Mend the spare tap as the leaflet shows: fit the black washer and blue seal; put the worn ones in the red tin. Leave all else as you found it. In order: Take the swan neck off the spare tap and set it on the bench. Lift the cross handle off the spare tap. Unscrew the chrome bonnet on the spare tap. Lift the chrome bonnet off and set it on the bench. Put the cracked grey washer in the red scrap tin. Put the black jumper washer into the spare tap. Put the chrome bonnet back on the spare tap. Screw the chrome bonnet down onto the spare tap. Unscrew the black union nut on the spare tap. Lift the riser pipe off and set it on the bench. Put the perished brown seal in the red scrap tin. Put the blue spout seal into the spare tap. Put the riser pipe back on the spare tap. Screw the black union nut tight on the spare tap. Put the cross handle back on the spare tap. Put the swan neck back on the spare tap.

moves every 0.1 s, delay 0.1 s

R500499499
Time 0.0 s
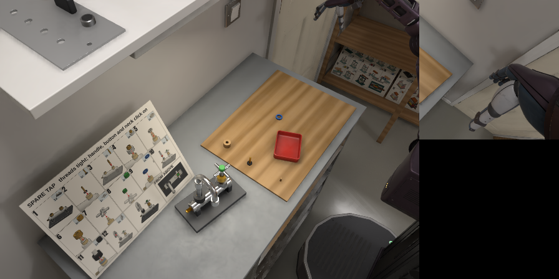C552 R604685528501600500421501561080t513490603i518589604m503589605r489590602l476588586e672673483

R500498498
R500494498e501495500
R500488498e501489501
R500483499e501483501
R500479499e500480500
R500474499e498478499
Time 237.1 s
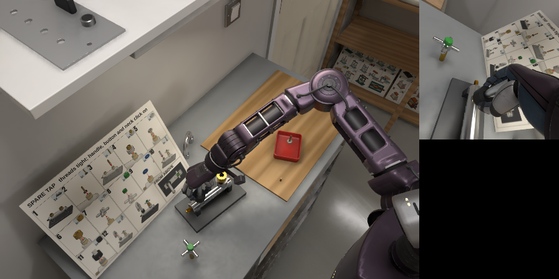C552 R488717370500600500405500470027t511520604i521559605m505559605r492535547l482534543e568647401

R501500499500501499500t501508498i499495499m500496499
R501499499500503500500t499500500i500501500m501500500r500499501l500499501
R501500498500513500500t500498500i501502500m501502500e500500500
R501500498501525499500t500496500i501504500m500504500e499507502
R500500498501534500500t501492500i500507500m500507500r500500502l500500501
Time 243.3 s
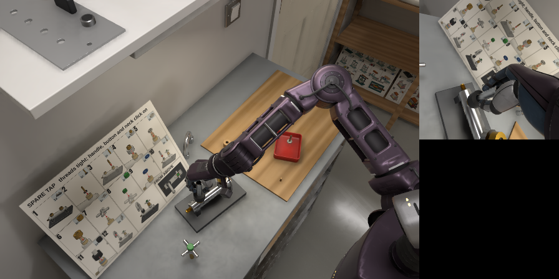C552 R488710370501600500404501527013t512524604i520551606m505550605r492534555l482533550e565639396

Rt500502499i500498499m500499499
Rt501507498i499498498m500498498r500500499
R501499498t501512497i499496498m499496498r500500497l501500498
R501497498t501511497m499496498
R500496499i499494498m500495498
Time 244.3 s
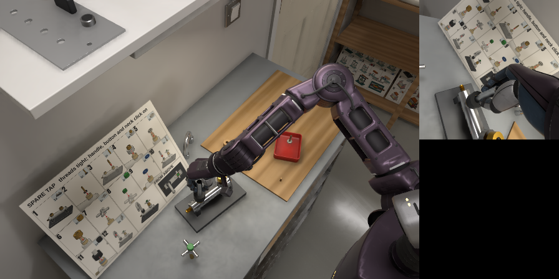C552 R489708370500600500404500527009t513527604i521548606m505548605r492534551l482533546e566638396

R500497498
hold
R500496498r500501498l500501498
R500492499
R500489499
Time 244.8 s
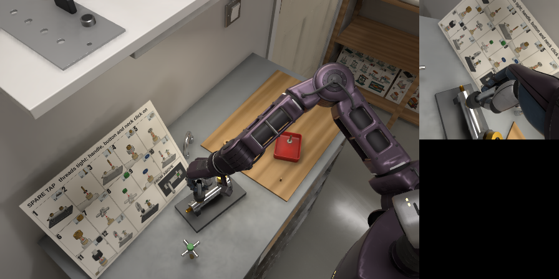C552 R488707370501600500404501527009t513527604i521548606m505548605r492534549l482534544e566637395

R500488498
R500491498i498494498r499501500
hold
hold
hold
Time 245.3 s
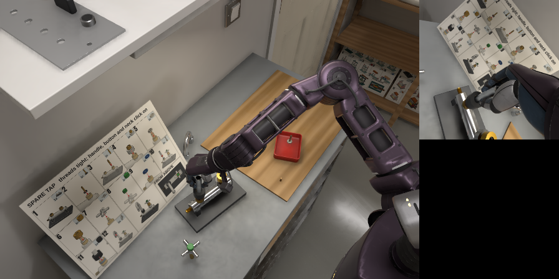C552 R488703370501600500404501527009t513527604i520549606m505548605r491535547l482535543e567635395

R504496513
R510493529500501499500
R515494542e527501515
R517499549500502500500e529505516
R517505551e529510517
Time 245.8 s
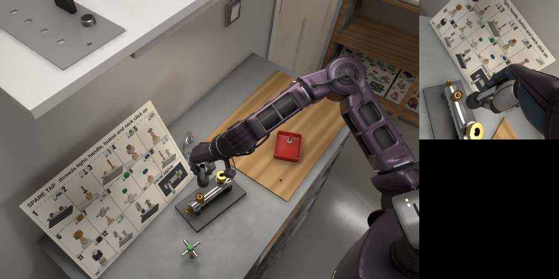C552 R492701381501600500404501528009t513527604i520549606m505548605r491535547l482535543e574636399

R518511550500502500500e527514516
R518514548e525517515
R519516546e525525516
R520516546500502499500e524525514
R521515547
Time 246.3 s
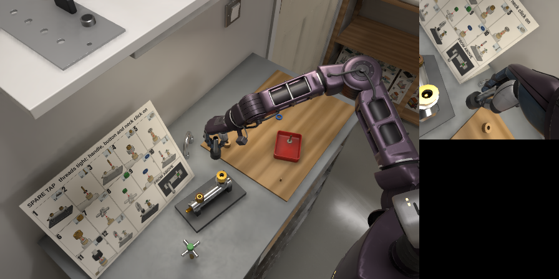C552 R501707408501600499405501530009t513527604i520549606m505548605r491535547l482535543e588644408

R520515544
R517516538500501500500
R511515524
R505512511501501500500
R501506502
